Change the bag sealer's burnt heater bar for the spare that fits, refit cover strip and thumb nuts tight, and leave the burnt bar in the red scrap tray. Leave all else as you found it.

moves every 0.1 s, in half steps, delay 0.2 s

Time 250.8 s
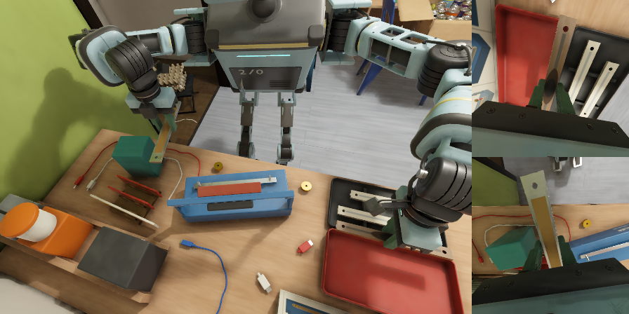C555 R437619357499600500600501490031e383582408 L570643276495599487531514594023e602591353

L491542481
L495532491
L497520497
L499512498
L497508500
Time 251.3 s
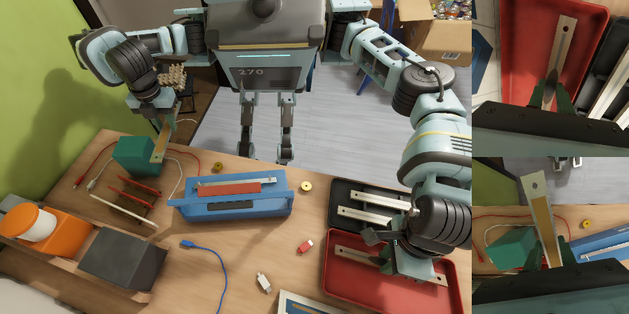C555 R437619357499600500600501490031e383582408 L569655269495599485531516594023e594597350

L498506501
hold
hold
hold
L500500500500500500515
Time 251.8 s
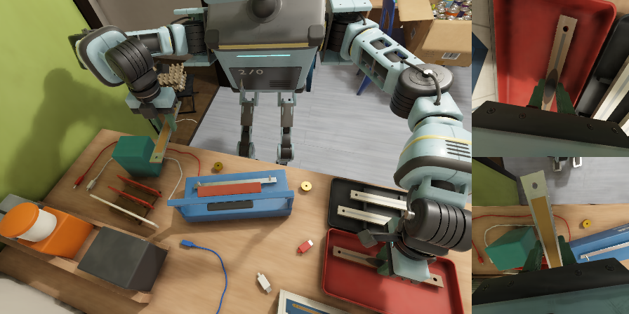C555 R437619357499600500600501490031e383582408 L569656269495599485531516594023e594598350

L500500500500500500513
hold
hold
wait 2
L500488500
L501474502
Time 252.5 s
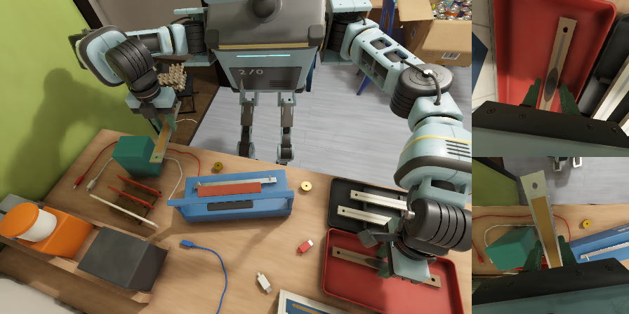C555 R437619357499600500600501490031e383582408 L569656269495599485531516594036e594598350

L501462507
L503458513
L508464525502500499500
L510476536506500498504
Re498500501 L516484542509500498500e537478515
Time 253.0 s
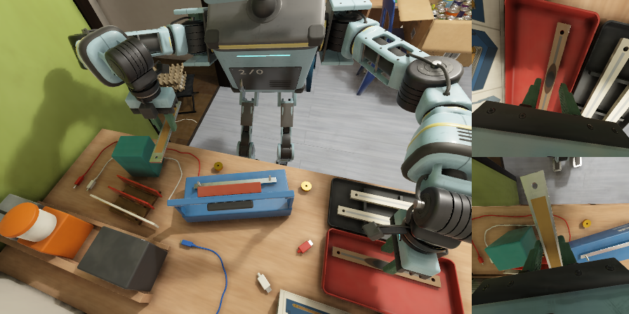C555 R437619357499600500600501490031e383582408 L569647272496599485531516594036e599593352

L516488545510500496500
L518494548510500496500
L515502548510500499500
L515510548510500499500
L513516545509500498500
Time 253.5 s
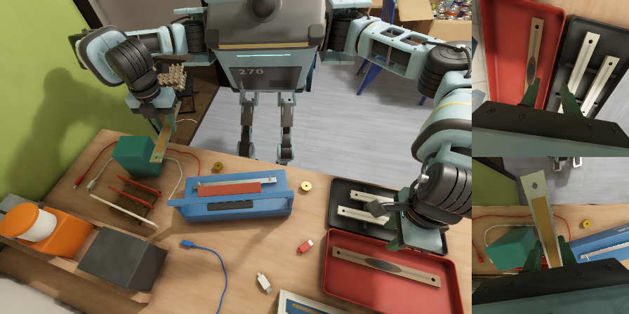C555 R437619357499600500600501490031e382582408 L574645286498600494531506595040e610589356

L512518538506500498500
L510518529506500498500
L509516519
L505514514
L504508507
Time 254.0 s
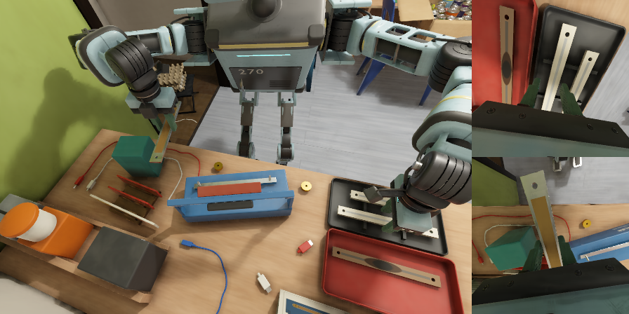C555 R437619357499600500600501490031e382582408 L577649294500600499531501595040e617590360

hold
L500500500
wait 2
L500506500
L502512499
L502514499
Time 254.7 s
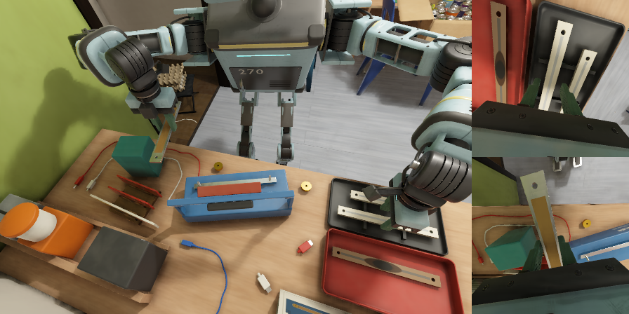C555 R437619357499600500600501490031e383582408 L577650295500600499531501595040e618591360

L503514500500500500497
L503516500500500500497
L502514499
L500508500
hold
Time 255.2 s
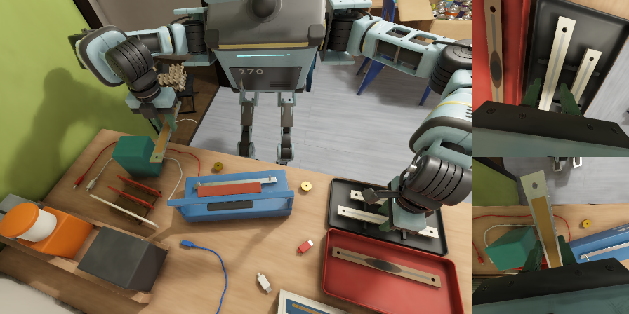C555 R437619357499600500600501490031e383582408 L578654295500600499531501595037e618593360

hold
L500500500500500500475
hold
hold
hold
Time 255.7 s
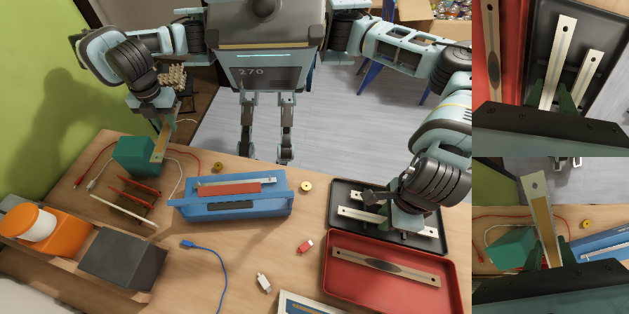C555 R437619357499600500600501490031e383582408 L578655295500600499531501595023e618593360

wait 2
L500480500
L498456501
L494436511
L487428522502496499500e504464510
L475438538502492499500e508462515
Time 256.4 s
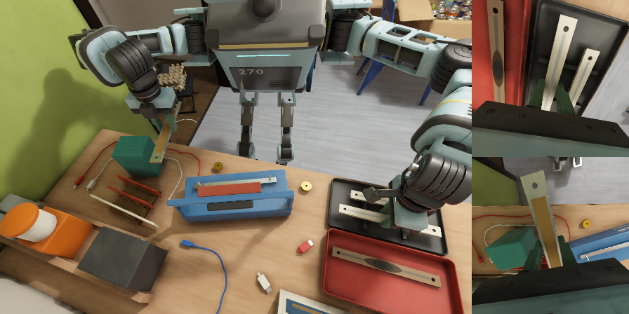C555 R437619357499600500600501490031e383582408 L577648295500600499531501595023e618590361

L461452553501490502500
L448464556501488502500
L437468553500486500500
L431478545500486500500
L427484541500488500500
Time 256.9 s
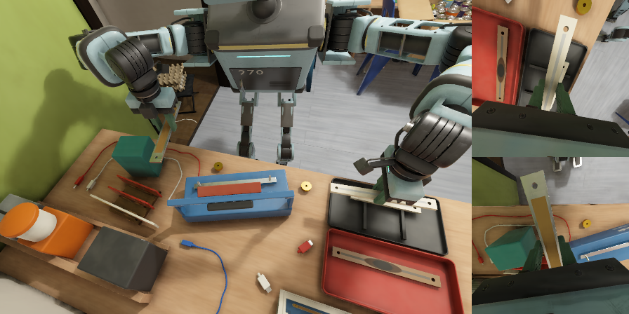C555 R437619357499600500600501490031e383583408 L567634307500600499523501597023e619582363

L423490536501488502500
L420492533501488502500e457482482
L419494526500490500500e452482481
L418496519500490500500e445488480
L417500515500490500500e439492479
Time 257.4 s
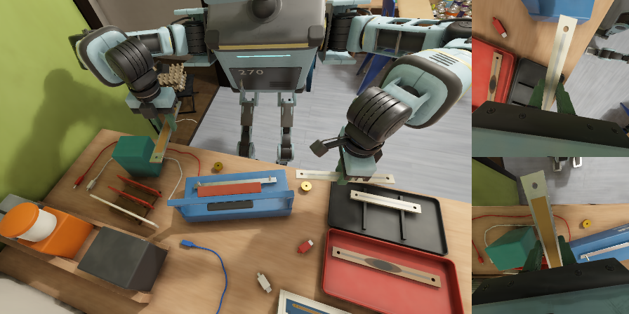C555 R437618357499600500600501490031e383582408 L544630318500600499510501600023e609577359

L416498513500492500500e436490482
R500500500499500498500 L417498512500492500500e432492483
R500500500 L416498510500494500500e429494486
L414498509500494500500e427494490
L413498507498494501500e424496492
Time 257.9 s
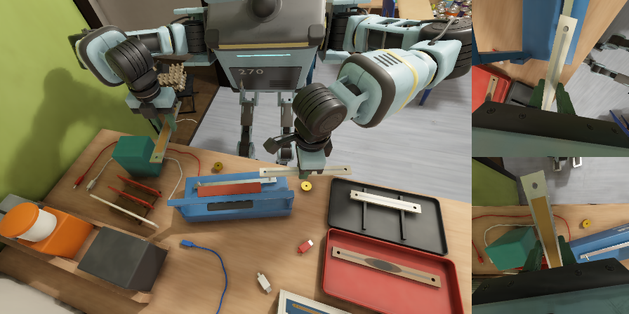C555 R437619357499600500600501490031e382583409 L521630322501600500502500600023e590575354

L416500507498496501500e424500495
L416500507500496500500e422502499
L415502506e413506502
L416506502e415510506
L425514497
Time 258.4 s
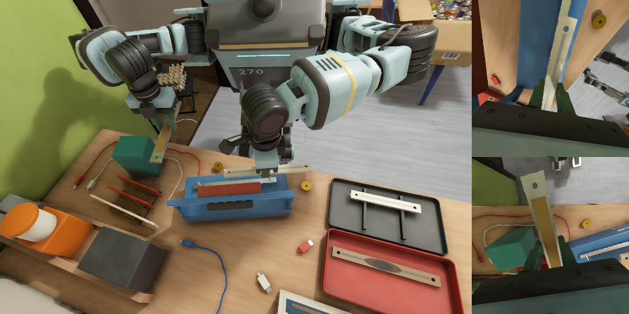C555 R437619357499600500600501490031e382582409 L499630324501600500497500600023e568576353

L438518493
L455518492
L469512492
L485506495
hold
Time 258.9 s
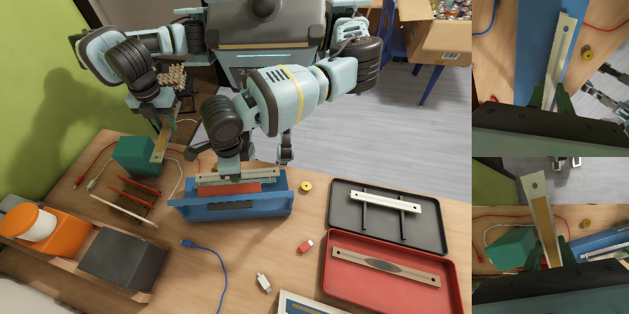C555 R437619357499600500600501490031e382583409 L482634322501600500497500600023e551580355

hold
hold
L501500502
L501504502
L502506499
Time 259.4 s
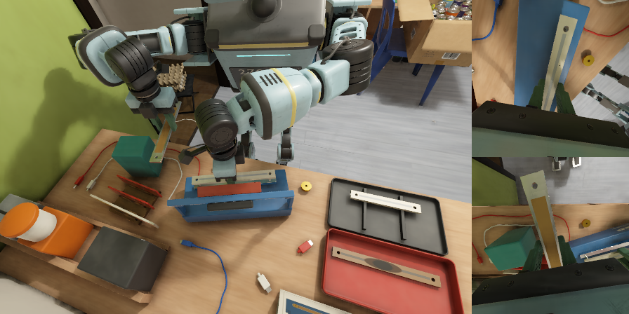C555 R437619357499600500600501490031e382583409 L481635322501600499497501600023e550580355

L502506499
L500506500
hold
L500504500
L500504500
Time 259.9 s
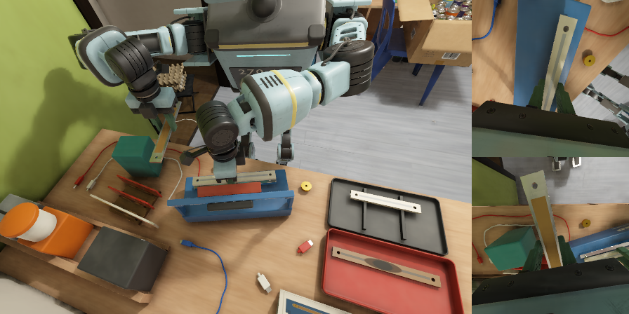C555 R437619357499600500600501490031e382583409 L481636322501600499497501600023e551581355

hold
hold
hold
L501502502
L501506502
L500508500
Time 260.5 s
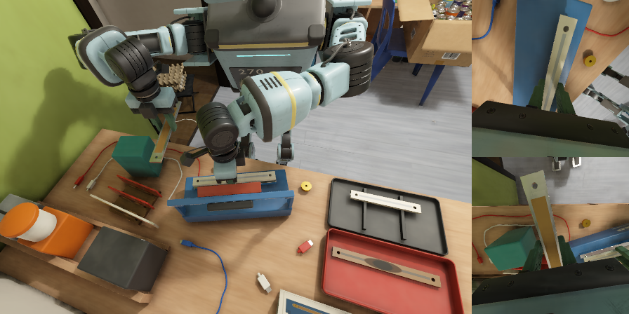C555 R437619357499600500600501490031e382583409 L481637322501600499498501600023e551582355

L500510500
L500512500
L500512500
L500510500
L500508500
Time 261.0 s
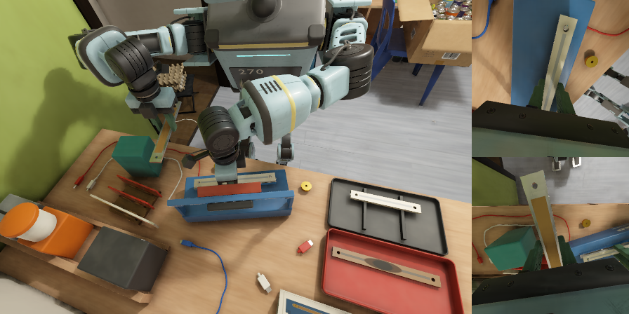C555 R437619357499600500600501490031e382583409 L481640322501600500497500600023e551583355

L500508500
L500508500
L498508501
hold
hold
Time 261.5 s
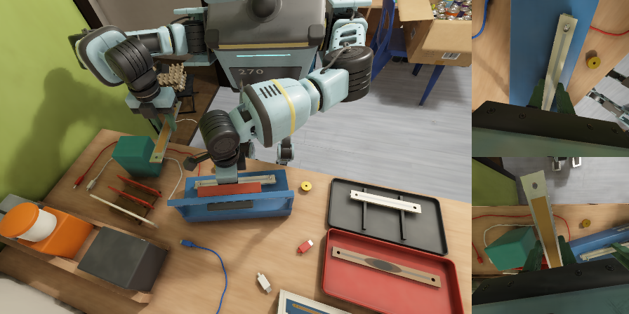C555 R437619357499600500600501490031e382583409 L481642322501600499497501600023e551584354

L498504501501500502519
L498502501
hold
hold
hold
hold
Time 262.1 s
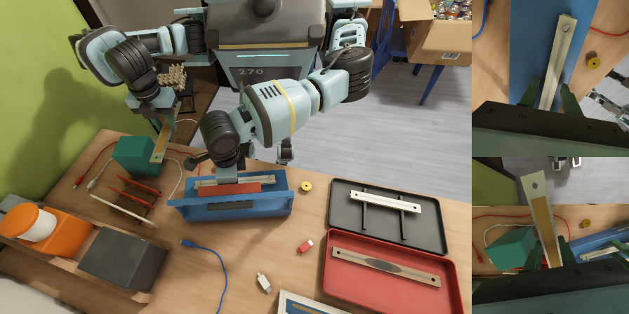C555 R437619357499600500600501490031e382583409 L481642322500600500497500600042e551584354

L500480500
L503460500
L511446504500496500500
L524442509500488500500
L541454517500478500500
L558470523500470500503
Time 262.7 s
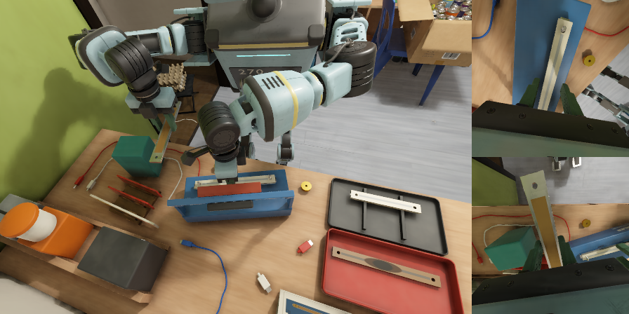C555 R437619357499600500600501490031e382583409 L484632323500600500493500600042e554578355

L567482524502466499500e574466499
L568486523502464499500
L564488518500462500500
L560492514500464500500
L553496506502464499500
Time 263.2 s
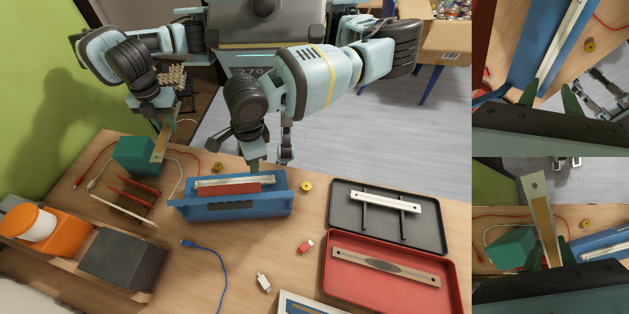C555 R437619357499600500600501490031e382582409 L501626329500600499462501592045e574570355

L548498500502464499500
L544500496502464499500
L542500493500464500500
L540500491500464500500
L542498493500464500500
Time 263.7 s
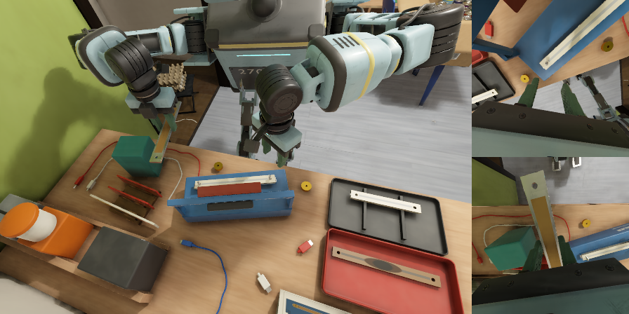C555 R437619357499600500600501490031e382582409 L514625329500600500432500574045e586568356

L542500493500464500500
L540502491500464500500
L537500491500464500500e526490512
L535498491502464499500
L530498492502464499500
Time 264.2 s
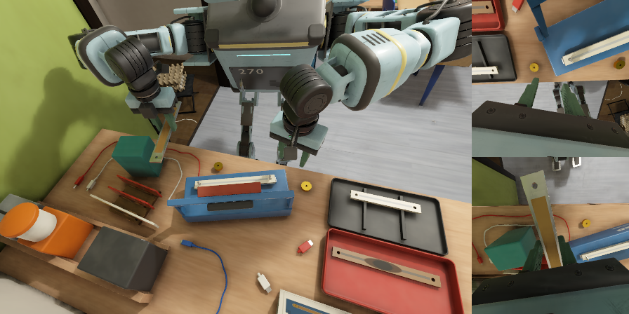C555 R437619357499600500600501490031e382583409 L524625327500600500413500549045e596567359

L529500490500464500500
R504500499500508500500 L526502493500464500500
R509500495500516500500 L523500493500464500500
R513502491500524500500 L516500494500464500500
R518502487500530500500 L510500496500464500500
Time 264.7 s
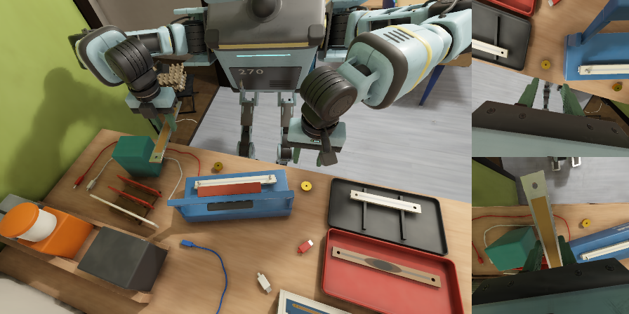C555 R438619356499600500599501484031e383582408 L533625324500600500401500513045e601566361

R521502484500534500500 L509500498500464500500
R525502483500534500500 L507500499500464500500
R528502483500534500500e520486480 L504500499500464500500e504504499
R527502482500534500500 L504502499500464500500
R528500481500532500500 L506502498500464500500
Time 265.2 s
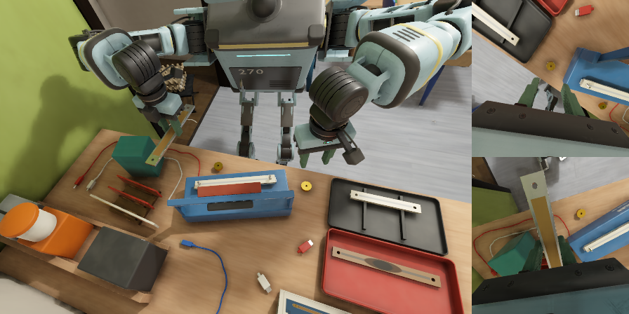C555 R444619352499600500589501455031e387580402 L535625323500600500403500478045e602565362

R531500481500532500500 L506502498500464500500
R532500479499534498500 L504502499500464500500
R534502478499534498500 L504502499500464500500
R537504475500532500500 L504502499500464500500e503502500
R540506476500532500500 L506504500500464500500e506514495
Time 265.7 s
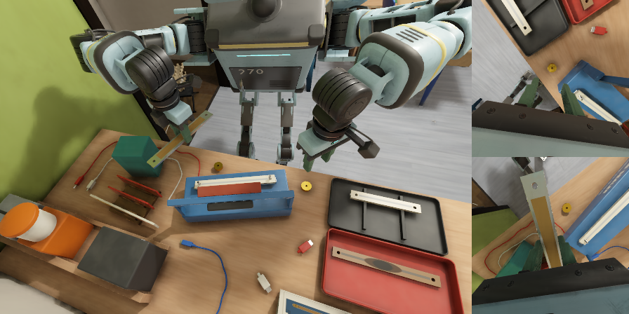C555 R451620347500600500572501431031e394578396 L536626323500600500414500448045e603565362

R547506477500534500500 L504504499500464500500
R551506476500534500500e541484471 L503502497500464500500
R553508475498532501500 L504502499500464500500
R554508474497532500500 L504504499500464500500
R556508472499530498500 L504506499500464500500
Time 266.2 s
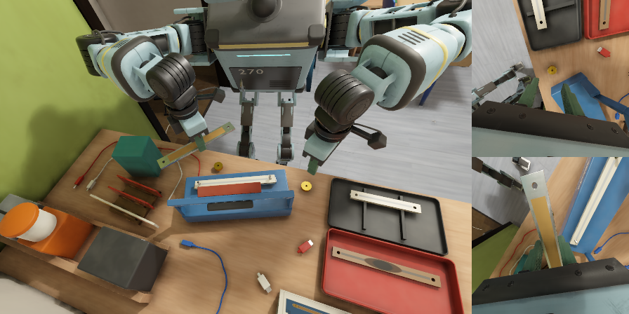C555 R464621340500600501547501411031e405575387 L537627322500600500437500422045e604566362

R553510469500530500500 L503504500500464500500
R552516468500530500500 L502504499500464500500
R546520465500528500500 L502504499500464500500
R535528461499524498500 L502504499500464500500
R527534458499520498500 L500504500500464500500
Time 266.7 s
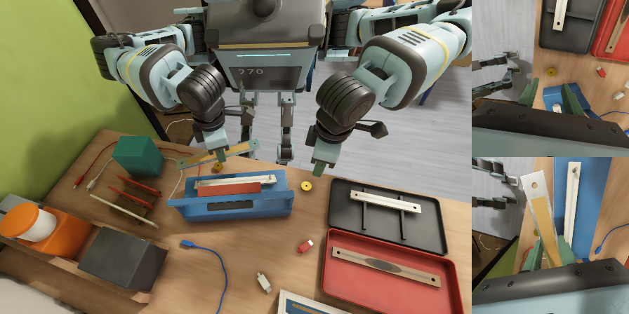C555 R479625331500600501516501401031e419575379 L538628322500600500471500404045e604565363

R516536464500514500500 L500504500500468500500
R507536472498510501500 L500504500500474500500
R504530480 L500502500500480500500
R502520487500502500500 L498500501500486500500
R502510496 L500500500500492500500
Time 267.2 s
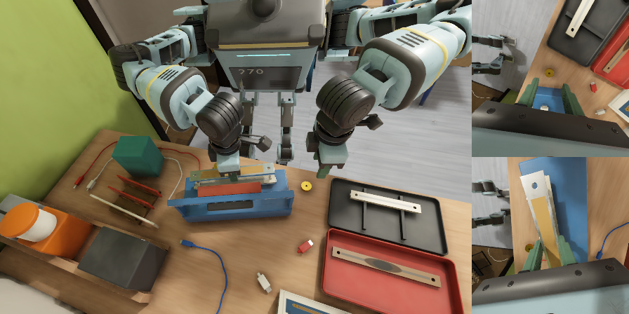C555 R483634322500600501504501400031e427581374 L539629322500600500497500400045e604564363

hold
hold
hold
R500500500
R500504500
R500506500
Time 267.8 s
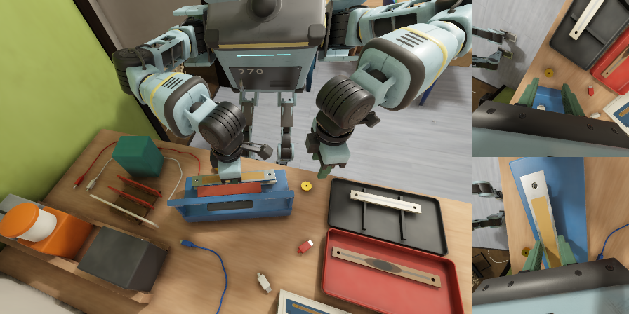C555 R484636321500600501503501400031e427581374 L539629322500600500502500400045e603564363

R500508500
R500508500
R500508500
R500508500
R500508500
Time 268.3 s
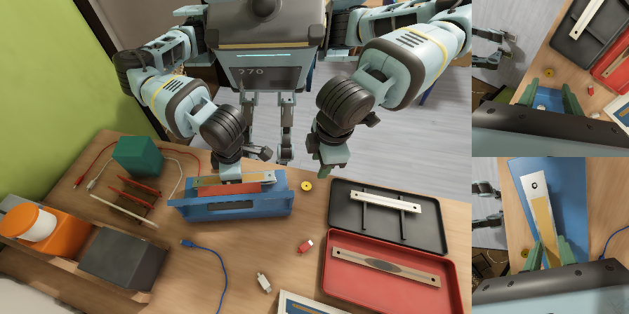C555 R484638321500600501503501400031e427583373 L539629322500600500502500400045e603564363

R500508500
R500508500
R500506500
R500506500
Re503494500
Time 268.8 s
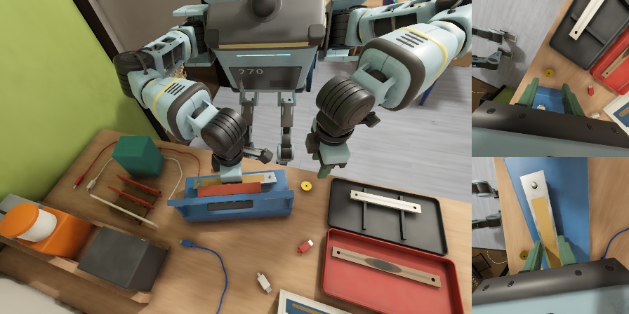C555 R484641321500600501503501400031e427584373 L539629322500600500502500400045e603564363

R501504502
hold
hold
hold
R500504500500502500515
R500502500
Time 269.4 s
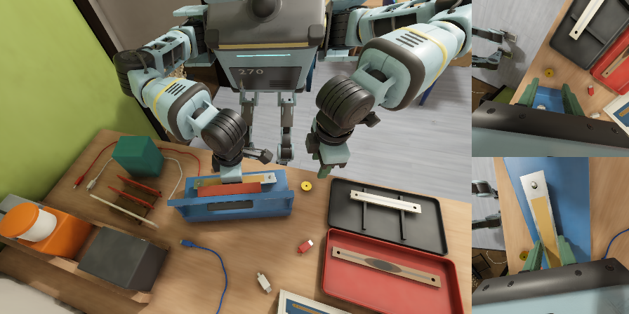C555 R484641321500600501503501400031e427583373 L539629322500600500502500400045e603564363

R500502500500500500500
hold
hold
hold
R500484500 L498504501
R498468501500498500500 L498510501
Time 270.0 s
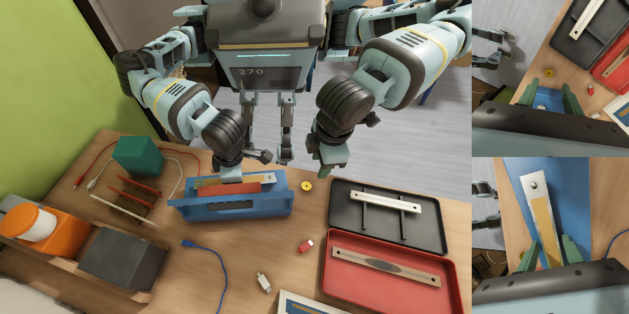C555 R484641322500600501503501400046e427583373 L539629322500600500502500400045e603564363

R498460510500490500500 L498514501
R496462522500482500500 L497516500
R494472529500474500500 L497516500
R491486529500466500500 L497516500
R490496525500464500500 L498518501
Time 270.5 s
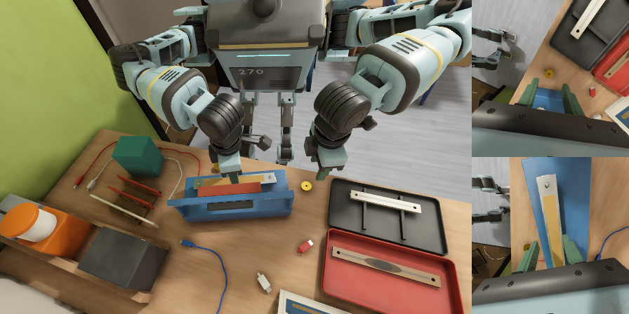C555 R483632326500600500516501401046e424579376 L538633322500600500502500400045e603565362

R489498521500466500500 L498518501
R487502519500466500500 L497518500
R486502518503464500500 L497518500
R488502516503464500500 L497516500
R489502512500466500500 L497516500
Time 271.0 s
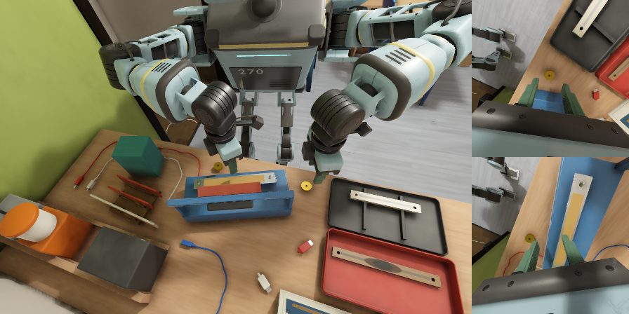C555 R480632332500600501548501412046e418580378 L537637322500600500502500400045e603567361

R489504512500466500500e484498509 L497516500
R489504512500464500500 L497516500
R488502511500464500500 L497516500
R488504511500466500500 L497518500
R488504511500466500500 L497518500
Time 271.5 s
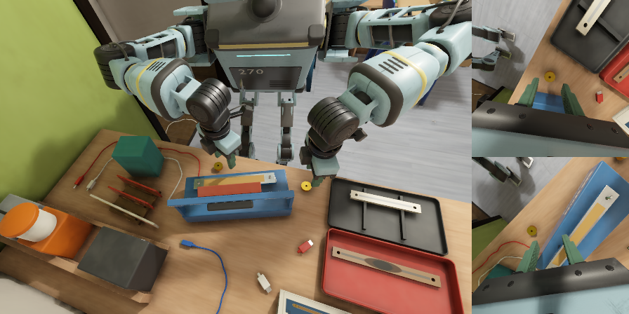C555 R476633335499600500577501436046e414580380 L536642322500600500502500400045e602569360

R488504513500466500500 L497516500
R489504512500466500500 L497516500
R488504511500464500500 L497516500
R488508511501464502500 L498518501
R489510512501466502500 L498518501
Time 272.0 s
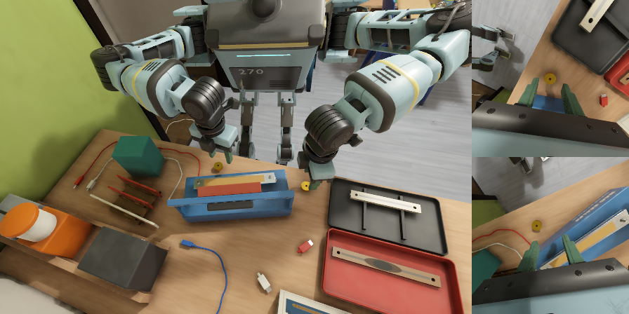C555 R473634339499600500594500465046e409583382 L536647322500600500502500400045e601571359

R488512513500466500500 L497516500
R486512515500466500500 L497516500
R488516513500466500500e482506510 L497516500
R488518513500464500500e484508509 L497512500
R489522512500464500500e485512508 L497508500
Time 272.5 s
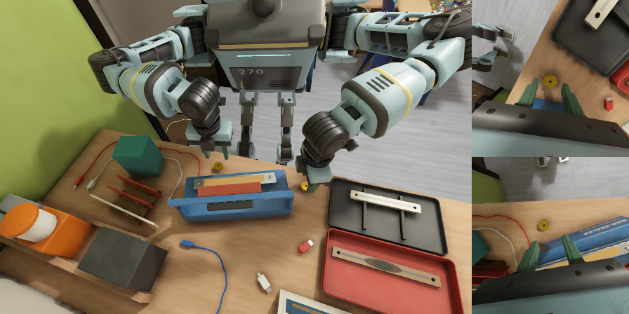C555 R470637342499600500600501494046e405585384 L535651322500600500502500400045e600573357

R491528511500466500500 L499506498e494496500
R492532507500466500500
R494534505500466500500
R495538504501472502500
R498538501500478500500
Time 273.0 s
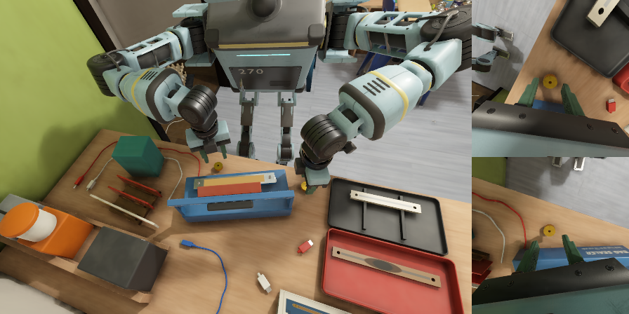C555 R468645345499600499596501528046e402590385 L535653322500600500502500400045e599573357

R500532500500484500500
R498522501500490500500
R500512500
hold
R500500500500500500500
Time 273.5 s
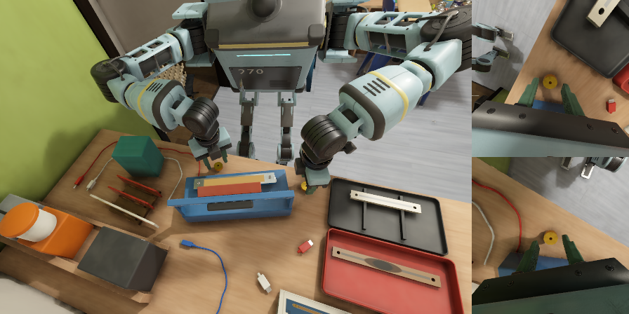C555 R467652345499600499591501540046e401594385 L535653322500600500502500400045e599573357

hold
R500500500 L500502500
R500506500 L500508500
R503512500500500500497 L500512500
R501516502 L500514500
R500516500 L498516501500500500497
R500516500 L498516501
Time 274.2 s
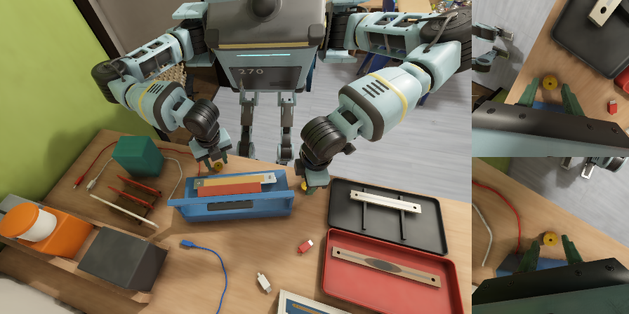C555 R468655345499600499591501541043e401595384 L535655322500600500502500400045e599574357

R500516500 L498514501
L500508500
hold
hold
R500500500500500500477 L500500500500500500478
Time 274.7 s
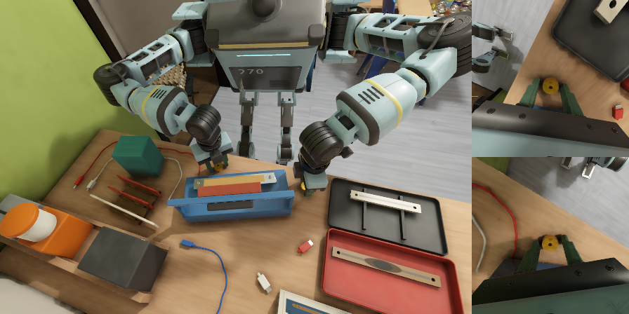C555 R468658345499600500591501541043e401597384 L535658322500600500502500400042e598575356

hold
hold
hold
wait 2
R500490500500500500490 L501486502500500500490
R500478500 L501470502
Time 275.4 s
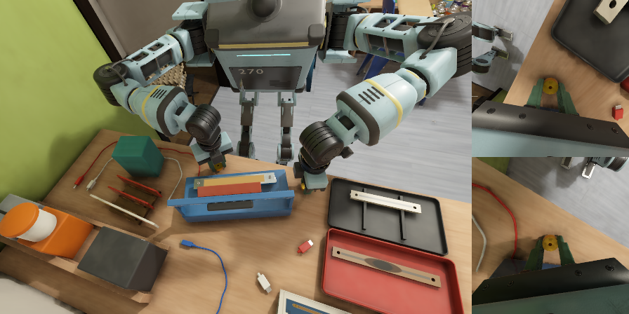C555 R468657345499600500591501541027e401597384 L535658322500600500502500400027e599575356

R498466501 L501454502
R498460501 L501448502
R500458500 L499442498
R500458500e501474502 L496442498
R499458498e501474504 L485444498e495484507
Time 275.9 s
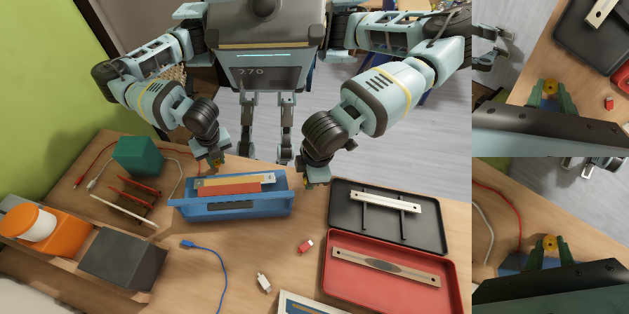C555 R467650345499600499591501541027e401593385 L535647322500600500502500400027e600570359

R499460498e501478504 L472450498e477480504
R492462497 L465456499e467478502
R485462492 L457460500e463480501
R478468490 L450478501e456490496
R474472488 L445492501
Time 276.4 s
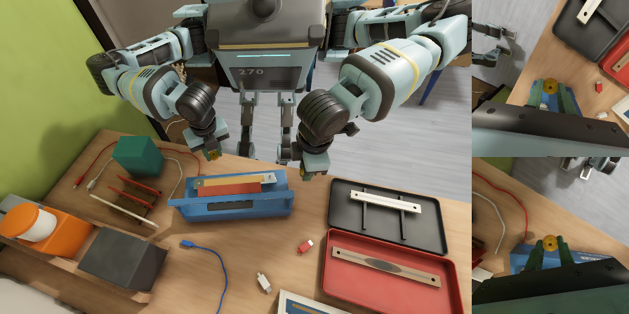C555 R466638344499600499591501541027e401587386 L527632322500600500502500400027e594564360

R471476485 L441498499
R470478484 L441500499
R472480487 L449502500
R478484490 L459506502
R482490492 L473512500
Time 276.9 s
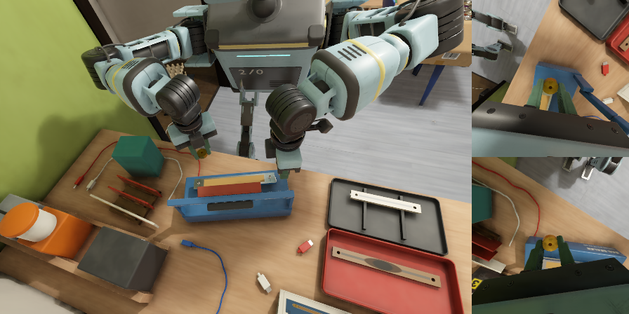C555 R459632341499600500591501541027e399585389 L513631322500600500502500400027e579565357

R488494492 L486514499
R493496495 L494510500
hold
hold
hold
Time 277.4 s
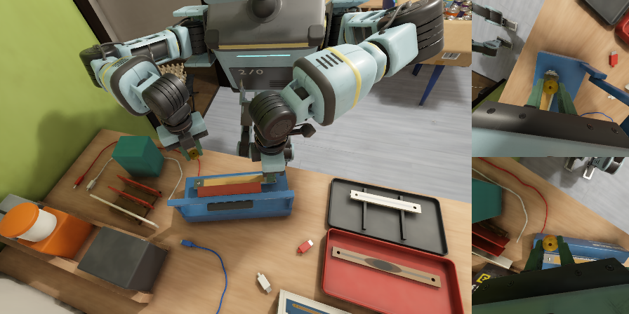C555 R455629339499600500591501541027e398585389 L508634322500600500502500400027e576566357

L500500500
L500502500
hold
L500504500
L499504498
L499504498
L500506500
